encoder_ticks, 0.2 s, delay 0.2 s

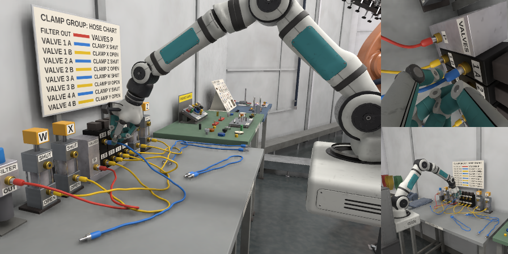R joints -4 35 87 2 30 68, 778 51 140, 47 5 -88, 37 -92 15, 24, tips 0 -17 147, -20 6 93, 16 22 146, -10 13 146, 12 4 125. Torso joints 670. Base. Camera 159 806 393, 40 -89 -22, -91 -41 1
2006,2449,3033,2069,2390,2825,24,0,-17,147,-20,6,93,16,22,146,-10,13,146,12,4,125,670,0,0,2048

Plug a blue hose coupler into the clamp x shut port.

2002,2409,3056,2065,2408,2832,24,0,-16,147,-20,6,93,15,21,146,-10,14,146,12,4,124,670,0,0,2048
